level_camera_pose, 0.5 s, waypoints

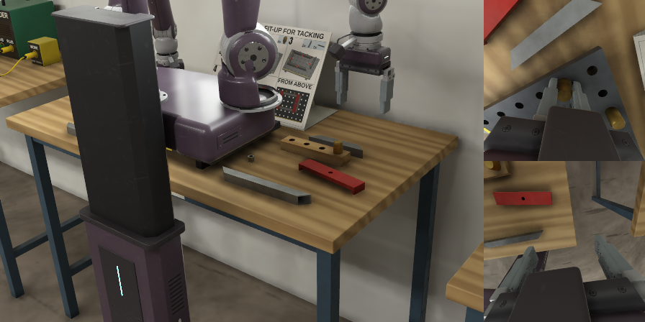R 235 485 1257, -1 100 -1, 77 0 -64, 94. L -261 678 1870, 0 100 0, 99 0 17, 24. Base. Camera 1603, -2 44 90, 100 5 0
R559621564499600499577500436094 L435669717500600500599500517024 B500500500

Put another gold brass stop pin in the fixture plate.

R559621564499600499577501436094 L435669717500600500599500517039
